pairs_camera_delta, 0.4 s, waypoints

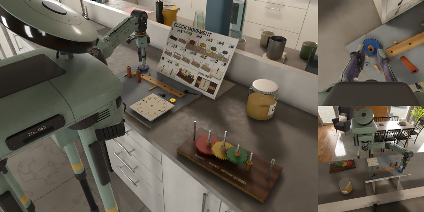R -93 -271 1436, 5 80 60, 26 57 -78, 33. Base. Camera 719, -5 -80 -60

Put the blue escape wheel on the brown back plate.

position x=+0 y=+22 z=+17 rotation rx=+0.2 ry=-0.1 rz=+0.0 | base forward=+0 left=+0 turn_left=+0.0
